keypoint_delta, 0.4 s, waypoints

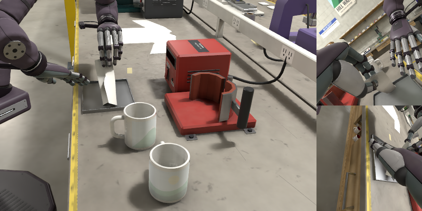R -267 447 742, 18 98 -7, 25 2 97, 32, tips 61 118 83, 27 159 109, 4 171 116, -18 162 111, -41 136 96. L -153 371 898, 11 77 -62, -13 63 76, 0, tips 16 -32 140, 22 -46 141, 4 -46 141, -12 -42 136, -27 -45 121. Camera 1366, 1 50 87, 100 -3 0

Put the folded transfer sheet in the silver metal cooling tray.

R500500500499500496501500504i500501500m500500500r500500500l500500500 L494529524501497495502490490t501489497i499507497m500504498r500500500l500499500
